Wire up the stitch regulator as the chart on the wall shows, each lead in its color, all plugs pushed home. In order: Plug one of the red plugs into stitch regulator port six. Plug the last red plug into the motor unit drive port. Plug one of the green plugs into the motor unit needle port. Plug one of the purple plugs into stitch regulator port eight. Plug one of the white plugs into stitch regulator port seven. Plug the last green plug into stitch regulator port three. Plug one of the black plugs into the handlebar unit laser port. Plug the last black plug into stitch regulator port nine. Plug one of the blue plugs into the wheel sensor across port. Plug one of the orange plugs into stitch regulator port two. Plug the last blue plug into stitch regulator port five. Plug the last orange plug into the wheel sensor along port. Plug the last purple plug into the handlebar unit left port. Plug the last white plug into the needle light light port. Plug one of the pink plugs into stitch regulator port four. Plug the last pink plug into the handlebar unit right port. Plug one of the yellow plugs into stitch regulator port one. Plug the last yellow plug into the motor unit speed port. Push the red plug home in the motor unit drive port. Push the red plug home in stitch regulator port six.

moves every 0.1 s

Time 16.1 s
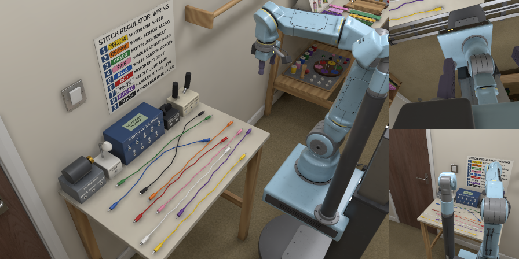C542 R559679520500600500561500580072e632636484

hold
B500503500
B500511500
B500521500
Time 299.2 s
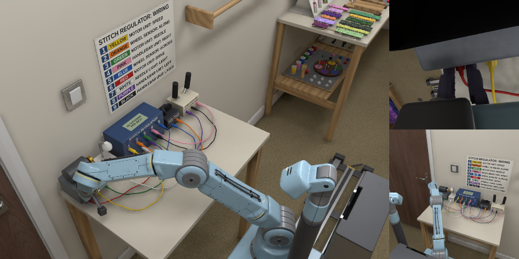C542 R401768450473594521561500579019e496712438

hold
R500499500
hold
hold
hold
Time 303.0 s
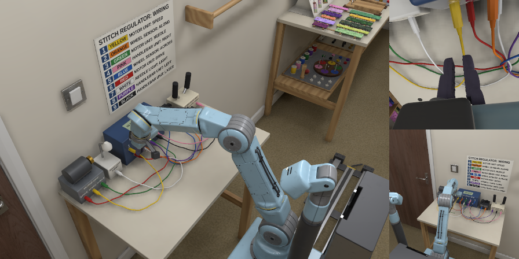C542 R447748491482597514560500580012e531689453

R505509520
R503507512
R502506508
R501504503
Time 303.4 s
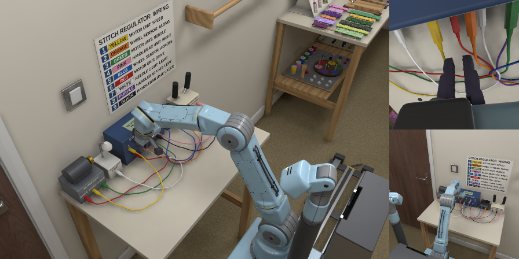C542 R448751497482598513560500580012e530690456

hold
R500500500
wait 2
R500501500
R499502500
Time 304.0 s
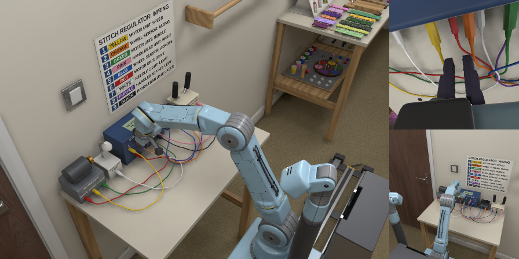C542 R448752498482597514560500580012e530690456

R498504500
R498505500
R499505500
R499505501
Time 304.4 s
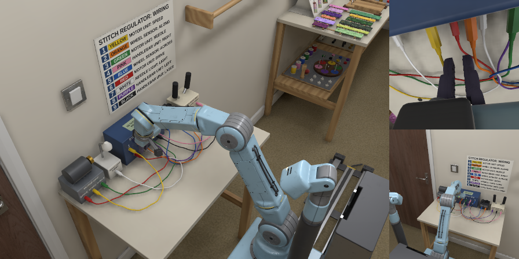C542 R448753498482597514560500580012e530691456

R499505501
R499505501
R499505501
R499506501
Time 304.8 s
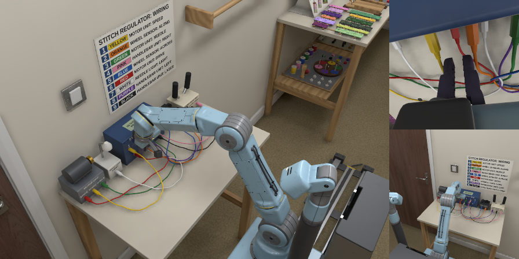C542 R447756498482597513560500580012e529691457

R499506500
R499505500
R499505501
R499505501
